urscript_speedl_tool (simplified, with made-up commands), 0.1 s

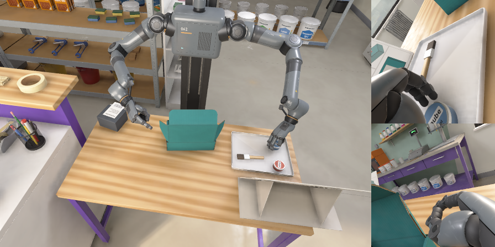R -142 790 759, 88 47 -3, -6 6 -100, 0, tips 35 77 94, 30 110 121, 6 41 65, -13 38 60. L 511 922 725, 11 98 -15, 80 1 60, 64, tips 16 -7 123, 27 -87 125, 6 -87 125, -13 -41 66. Base. Camera 1752, 3 73 68, 100 -3 0

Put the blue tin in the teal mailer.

right: speedl(in_tool([0.000, 0.000, 0.000, 0.00, 0.00, 0.00]), a=5)
right: rq_move(255)
right: set_thumb([0.000, 0.000, 0.000])
right: set_index([0.000, 0.000, 0.000])
right: set_middle([0.000, 0.000, 0.000])
right: set_ring([0.000, 0.000, 0.000])
left: speedl(in_tool([0.002, 0.000, 0.007, 0.00, 0.00, 0.00]), a=5)
left: rq_move(86)
left: set_thumb([0.000, 0.000, 0.000])
left: set_index([0.000, 0.000, 0.000])
left: set_middle([0.000, 0.000, 0.000])
left: set_ring([0.000, 0.000, 0.000])
set_base([0.000, 0.000, 0.00])
